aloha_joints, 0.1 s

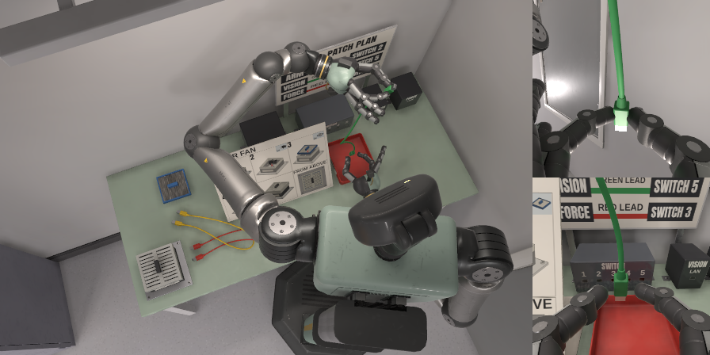R joints -21 14 -42 115 22 -8 81, 455 15 162, 91 38 -18, 40 -91 8, 25, tips 0 -22 145, 23 103 129, 0 20 146, -23 101 131. L joints 72 48 -41 111 -45 46 -6, 447 16 643, -24 -96 -10, 97 -24 1, 9, tips 0 14 145, 23 -78 146, 0 -13 146, -23 -77 146. Torso joints 869. Base. Camera -150 218 1620, 33 6 -94, 10 -99 -3
[1.258, 0.830, -0.717, 1.936, -0.792, 0.802, -0.112, 0.07, 0.000, 0.014, 0.145, 0.023, -0.078, 0.146, 0.000, -0.013, 0.146, -0.023, -0.077, 0.146, -0.373, 0.245, -0.734, 2.006, 0.379, -0.144, 1.414, 0.20, 0.000, -0.022, 0.145, 0.023, 0.103, 0.129, 0.000, 0.020, 0.146, -0.023, 0.101, 0.131, 0.869, 0.000, 0.000, 0.000]

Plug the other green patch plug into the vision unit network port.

[1.258, 0.831, -0.716, 1.937, -0.792, 0.801, -0.111, 0.00, 0.000, 0.006, 0.141, 0.023, -0.078, 0.146, 0.000, 0.001, 0.141, -0.023, -0.077, 0.146, -0.342, 0.222, -0.731, 1.990, 0.370, -0.168, 1.413, 0.20, 0.000, -0.022, 0.145, 0.023, 0.103, 0.129, 0.000, 0.021, 0.147, -0.023, 0.103, 0.129, 0.869, 0.000, 0.000, 0.000]
